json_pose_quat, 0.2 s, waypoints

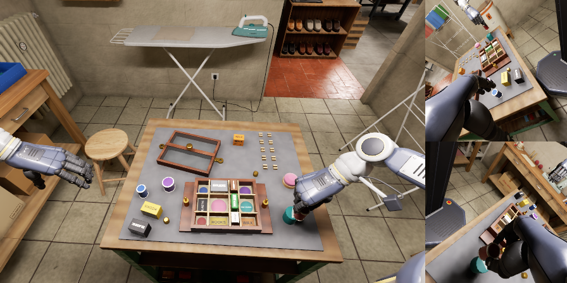R 335 -285 141, 0 -1 -100, -15 99 -1, 15, tips 15 26 124, 15 66 125, 7 45 63, -10 42 57, -22 41 51. L 429 363 211, 0 0 -100, 3 100 0, 96, tips 15 12 123, 21 -106 124, 4 -106 125, -13 -107 122, -28 -104 102. Base. Camera 111 -7 697, 67 -6 -74, -9 -100 0
{"right": {"position": [0.335, -0.285, 0.141], "rotation": [0.000, 0.075, -0.997, 0.004], "gripper": 0.015, "thumb": [0.015, 0.026, 0.124], "index": [0.015, 0.066, 0.125], "middle": [0.007, 0.045, 0.063], "ring": [-0.010, 0.042, 0.057], "little": [-0.022, 0.041, 0.051]}, "left": {"position": [0.429, 0.363, 0.211], "rotation": [0.001, 0.014, 1.000, 0.000], "gripper": 0.096, "thumb": [0.015, 0.012, 0.123], "index": [0.021, -0.106, 0.124], "middle": [0.004, -0.106, 0.125], "ring": [-0.013, -0.107, 0.122], "little": [-0.028, -0.104, 0.102]}, "base": [0.000, 0.000, 0.000]}

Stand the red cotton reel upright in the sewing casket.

{"right": {"position": [0.343, -0.228, 0.141], "rotation": [0.000, 0.075, -0.997, 0.002], "gripper": 0.000, "thumb": [0.016, 0.040, 0.120], "index": [0.017, 0.054, 0.122], "ring": [-0.011, 0.042, 0.057], "little": [-0.021, 0.042, 0.050]}, "left": {"position": [0.430, 0.363, 0.211]}}
